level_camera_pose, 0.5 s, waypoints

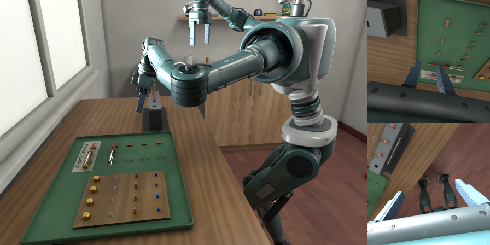R 71 111 1210, 0 100 0, 55 0 84, 110. L -156 303 895, -27 96 -1, 6 1 -100, 34. Base. Camera 442, 0 38 93, 100 0 0
R518528553500600500555500584110 L461576474473596499506501400034 B500500500

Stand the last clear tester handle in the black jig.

R518528552 L456580463497600499554501416034
